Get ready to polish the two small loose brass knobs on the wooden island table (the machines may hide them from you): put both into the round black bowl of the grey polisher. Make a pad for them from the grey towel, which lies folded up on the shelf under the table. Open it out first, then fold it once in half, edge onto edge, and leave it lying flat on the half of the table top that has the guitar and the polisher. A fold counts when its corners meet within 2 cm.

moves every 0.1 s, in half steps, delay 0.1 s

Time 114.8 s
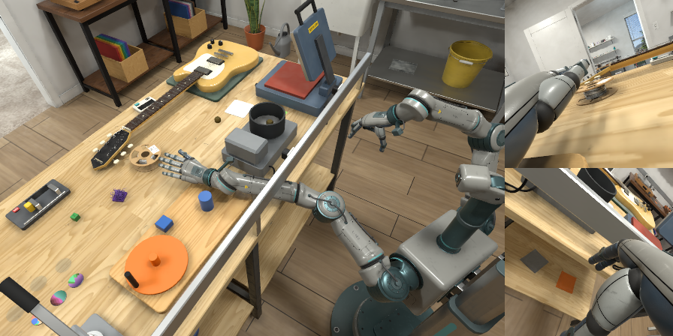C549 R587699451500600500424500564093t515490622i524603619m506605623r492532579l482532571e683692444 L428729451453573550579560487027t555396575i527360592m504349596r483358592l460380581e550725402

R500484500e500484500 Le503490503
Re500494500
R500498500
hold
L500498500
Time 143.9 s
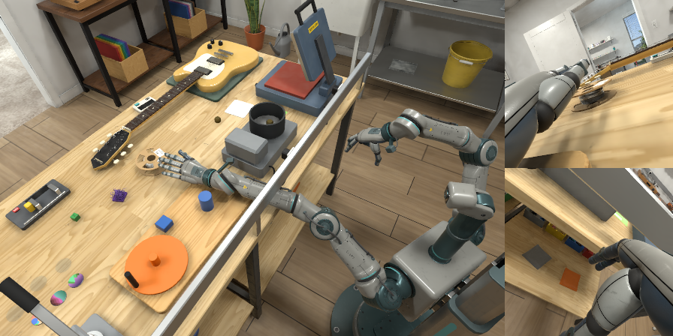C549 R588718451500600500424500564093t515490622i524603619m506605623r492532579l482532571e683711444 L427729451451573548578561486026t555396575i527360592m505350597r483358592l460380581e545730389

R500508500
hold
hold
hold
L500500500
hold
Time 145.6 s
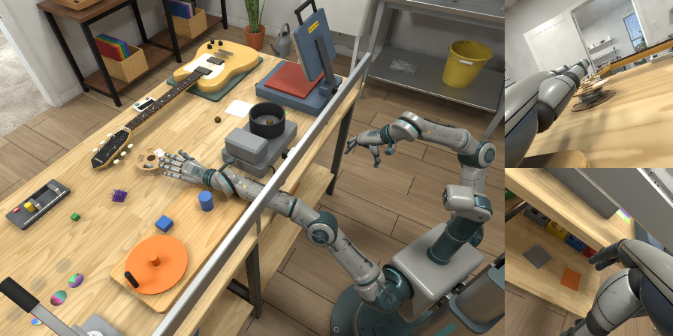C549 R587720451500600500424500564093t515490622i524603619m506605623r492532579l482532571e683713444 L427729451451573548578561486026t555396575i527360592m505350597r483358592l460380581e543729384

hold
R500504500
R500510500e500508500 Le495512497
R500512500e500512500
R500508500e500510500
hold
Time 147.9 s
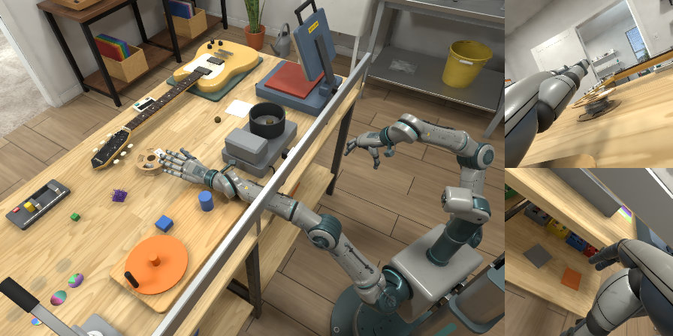C549 R587722451500600500424500564093t515490622i524603619m506605623r492532579l482532571e683715444 L427725450444567549570570486026t555396575i527360592m505350597r483358592l460380581e544727379

R500500500
R500506500 L500498500
R500516500e500514500 Le496518501
R500522500e499524498 Le494534502
R501522502e498526499 L500502500e492536502
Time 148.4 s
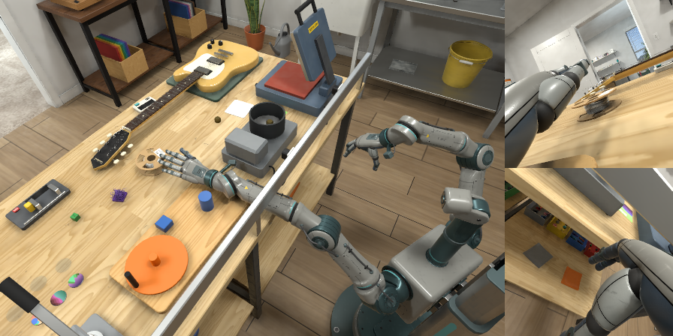C549 R588725451500600500424500564093t515490622i524603619m506605623r492532579l482532571e684716444 L427725449444567549571569486026t555396575i527360592m505350597r483358592l460380581e544728379

R500516500e499518498 Le494526502
R500508500
hold
hold
hold
L505498496499500502500
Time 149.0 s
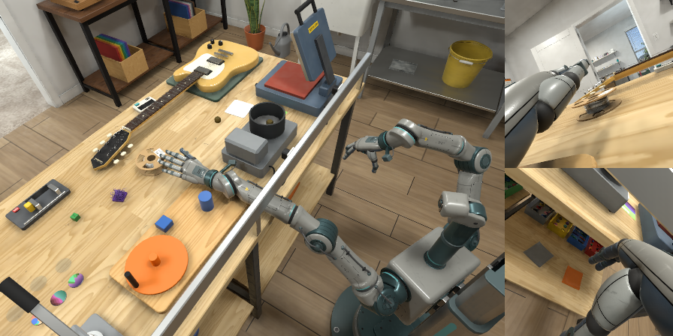C549 R587728451500600500424500564093t515490622i524603619m506605623r492532579l482532571e683720444 L427725449444567549571569486026t555396575i527360592m505350597r483358592l460380581e542734380

L512496490497500505500
L515494489498500507500
L515494489497500505500
L508498493499500502500
hold
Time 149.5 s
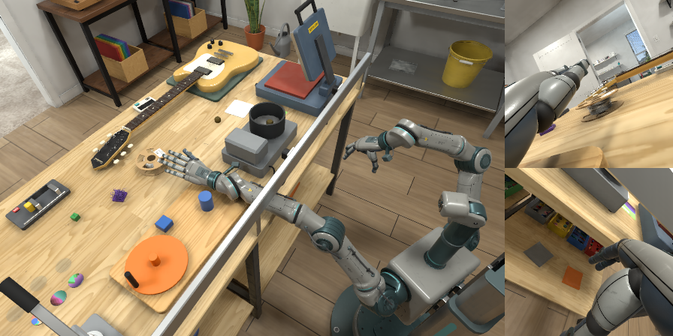C549 R587728451500600500424500564093t515490622i524603619m506605623r492532579l482532571e683720444 L430724447441565548568572485026t555396575i527360592m505350597r483358592l460380581e547728378

hold
hold
L500498500
R500506500e500506500 L500498500e498508501
R500516500e500516500 Le496520501
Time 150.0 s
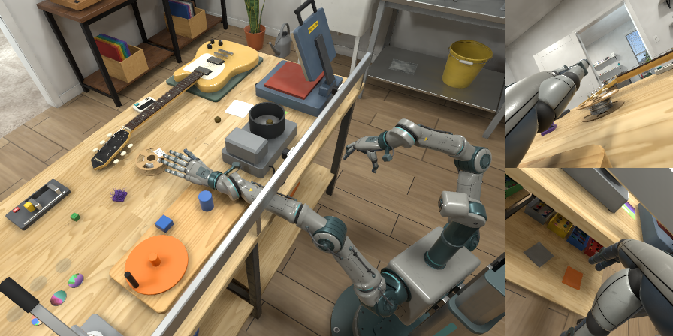C549 R587728451500600500424500564093t515490622i524603619m506605623r492532579l482532571e684720444 L430724447441565548567572485026t555396575i527360592m505350597r483358592l460380581e548727377

R500524500e500526500 Le494532502
R500526500e500528500 Le492538502
R500524500e500526500 L500500500e492534502
R500518500e500518500 L500500500e494526502
R500508500 Le496512501
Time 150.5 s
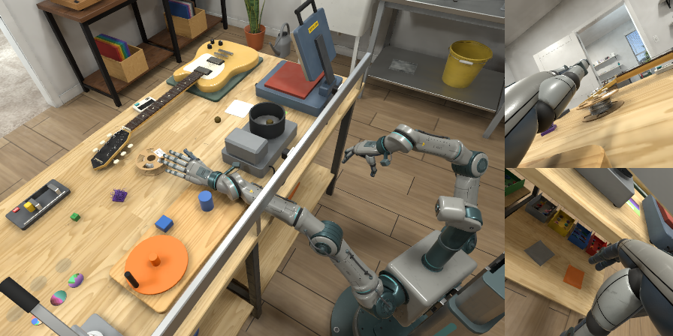C549 R588734451500600500424500564093t515490622i524603619m506605623r492532579l482532571e683727444 L430724447441565547567572484026t555396575i527360592m505350597r483358592l460380581e546735378

hold
hold
hold
L508498493497500503500
L519494486494500508500
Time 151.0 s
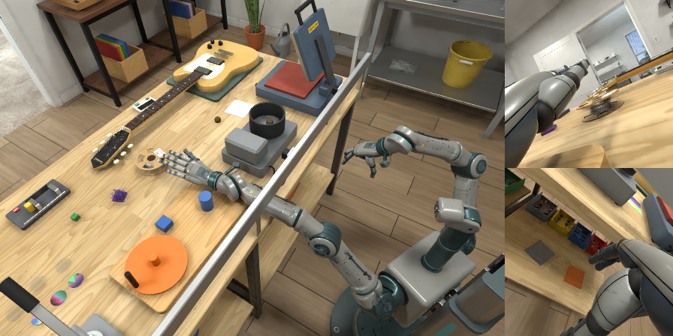C549 R587735451500600500424500564093t515490622i524603619m506605623r492532579l482532571e683728444 L430724447441565547567572484026t555396575i527360592m505350597r483358592l460380581e546737378

L524492482495500510500
L520494483494500508500
L512498490
hold
hold
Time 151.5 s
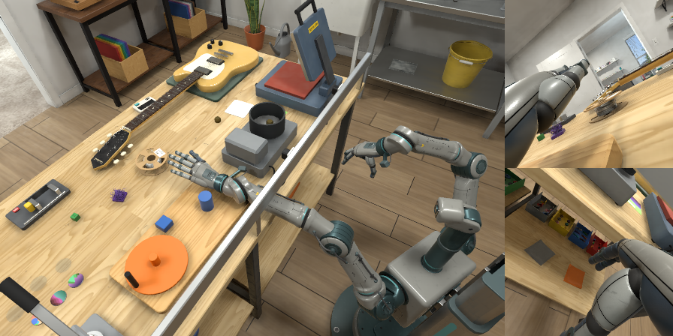C549 R588735451500600500424500564093t515490622i524603619m506605623r492532579l482532571e683728444 L435722443436563545562576481026t555396575i527360592m505350597r483358592l460380581e553729374

hold
R500502500
R500510500e500510500 L500498500e499512502
R500520500e500522500 Le495526504
R500528500e499528498 Le493536504
R500528500e499530498 Le490538503
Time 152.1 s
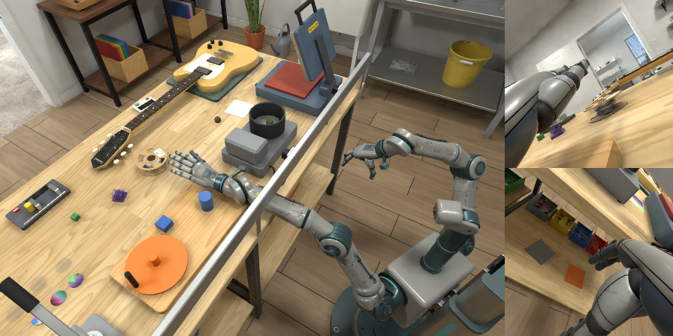C549 R588738451500600500424500564093t515490622i524603619m506605623r492532579l482532571e684730444 L435722443437563545563576481026t555396575i527360592m505350597r483358592l460380581e552732375

R500524500e500526500 L500502500e490534503
R500518500e500518500 Le494524502
L500500500
hold
hold
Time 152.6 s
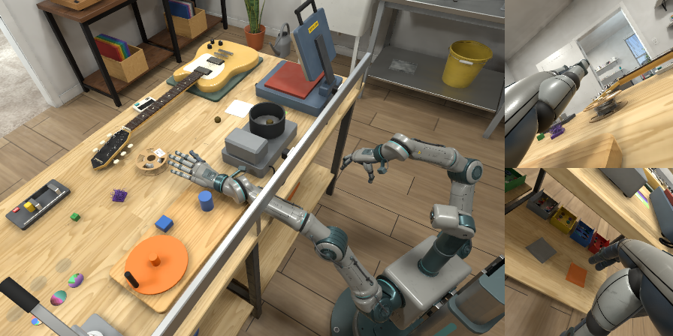C549 R588742451500600500424500564093t515490622i524603619m506605623r492532579l482532571e683735444 L435722443437563544563576481026t555396575i527360592m505350597r483358592l460380581e550739375

hold
hold
L510496493495500506500
L518492484491498511500
L521488481491498513500
L518492482491498511500
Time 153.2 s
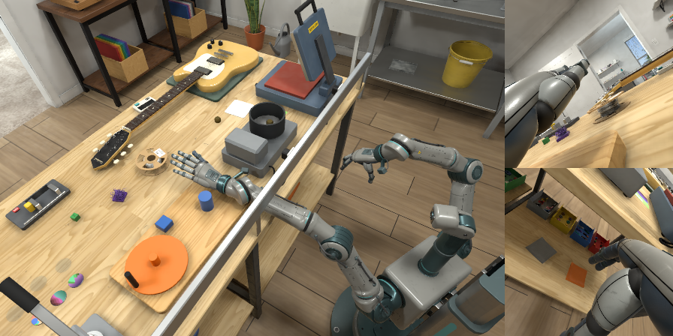C549 R588742451500600500424500564093t515490622i524603619m506605623r492532579l482532571e684735444 L437721441433561541558578479026t555396575i527360592m505350597r483358592l460380581e554736374

L512496490493500506500
L505498496
hold
hold
hold
R500506500e500506500 Le497510503
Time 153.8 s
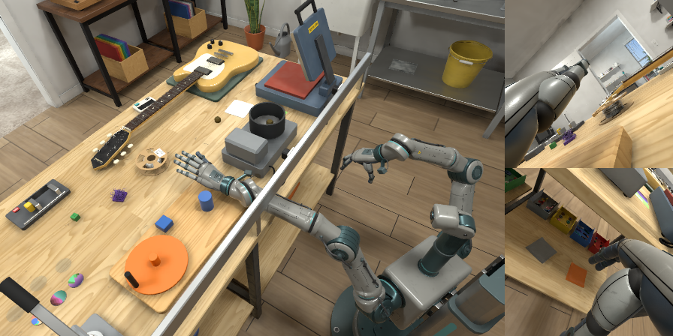C549 R588742451500600500424500564093t515490622i524603619m506605623r492532579l482532571e684735444 L439720439430560539555580476026t555396575i527360592m505350597r483358592l460380581e558733372

R500516500e500516500 L498498501e493522504
R500524500e500526500 Le490532503
R500526500e498528501 L500500500e490536503
R500526500e500526500 Le490534503
R498522501e500520500 L500502500e492528502
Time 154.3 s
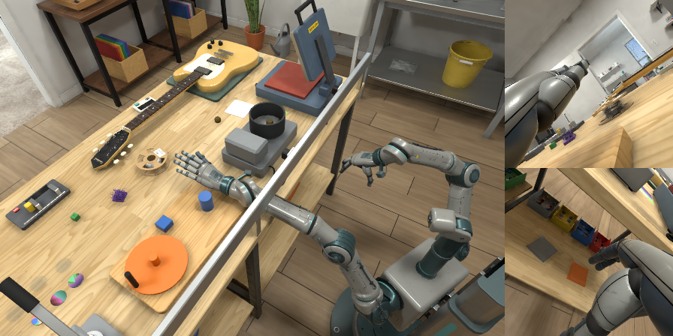C549 R588748451500600500424500564093t515490622i524603619m506605623r492532579l482532571e683740444 L439720439430560539555580476026t555396575i527360592m505350597r483358592l460380581e556739373

Le494516502
R500502500 L500500500
hold
hold
hold
L505498494492500507500
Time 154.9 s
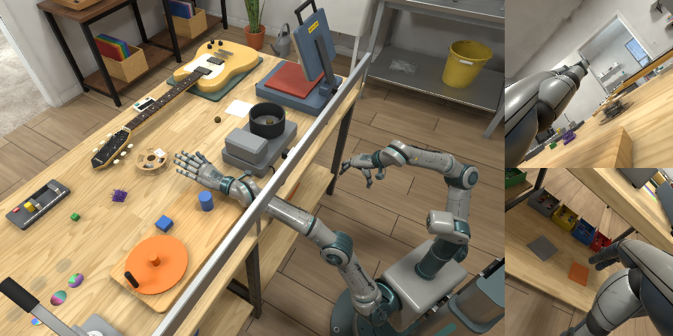C549 R587750451500600500424500564093t515490622i524603619m506605623r492532579l482532571e683743444 L439720439430560539555580476026t555396575i527360592m505350597r483358592l460380581e555743373

L512494490486498515500
L515492487484498517500
L514492485482498518500
L512494486482498516500
L511494488484498515500
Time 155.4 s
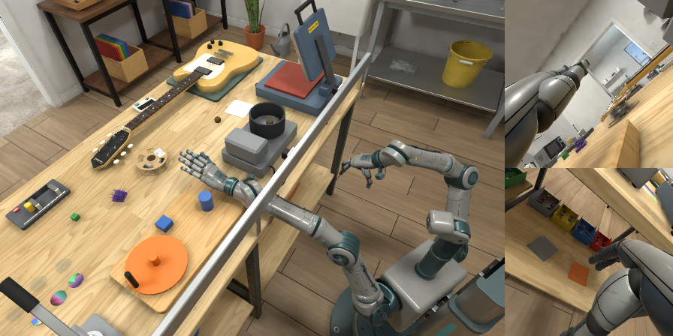C549 R587750451500600500424500564093t515490622i524603619m506605623r492532579l482532571e683743444 L442718435422554530544583466026t555396575i527360592m505350597r483358592l460380581e561738370

L508496493490498509500
L503498497497500503500
L500500500
hold
R500502500
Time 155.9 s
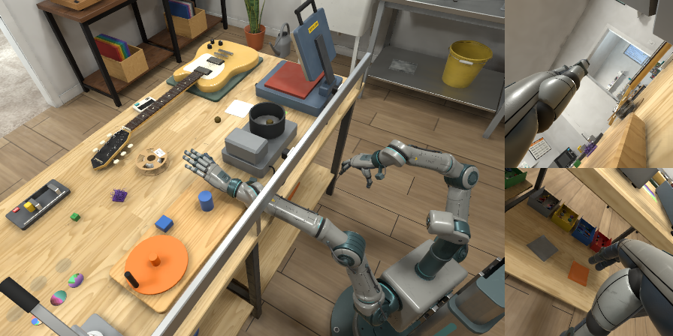C549 R587750451500600500424500564093t515490622i524603619m506605623r492532579l482532571e683743444 L443718434418551527539583461026t555396575i527360592m505350597r483358592l460380581e563737369

R500506500 L500498500
R500516500e500516500 Le494518502
R500524500e500526500 Le489532503
R500528500e499530498 Le487538504
R500524500e500526500 L500498500e487534504
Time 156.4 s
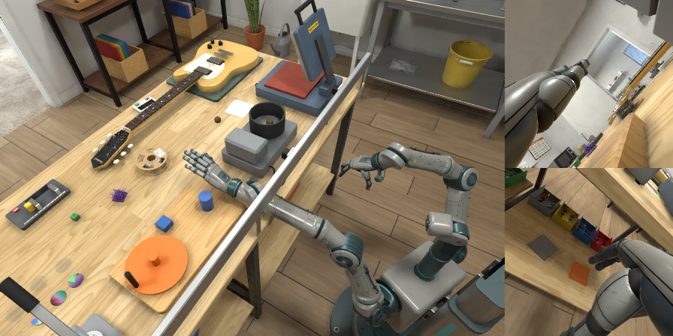C549 R587753451500600500424500564093t515490622i524603619m506605623r492532579l482532571e683746444 L443718434419552527540583461026t555396575i527360592m505350597r483358592l460380581e561741370

R500520500e500522500 L500500500e489528503
R500512500e500512500 Le494516502
L500500500
hold
hold
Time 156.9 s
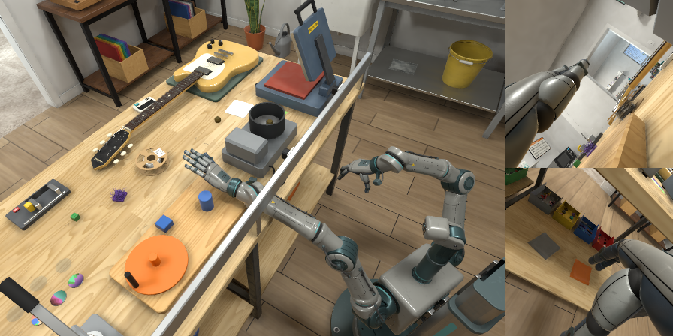C549 R587758451500600500424500564093t515490622i524603619m506605623r492532579l482532571e683751444 L443718434418551527540583461026t555396575i527360592m505350597r483358592l460380581e559747370

hold
hold
L504498493499498504500
L509496487500496506500
L512500490506498500500
L511508497514500492500
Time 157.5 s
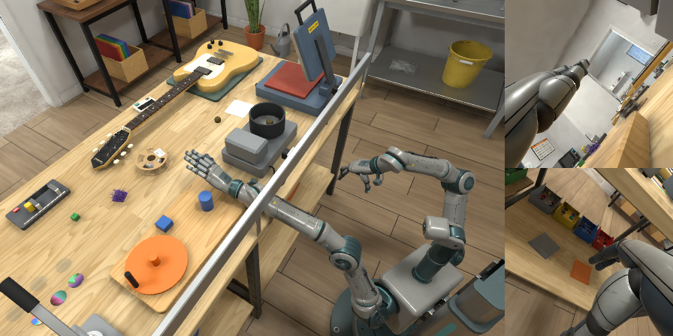C549 R588758451500600500424500564093t515490622i524603619m506605623r492532579l482532571e683751444 L444717432417549526538584462026t555396575i527360592m505350597r483358592l460380581e562745370

L510510499517502487500
L511508501515502487500
L511506501512502492500
L512500498512502498500
L513496496511502501500
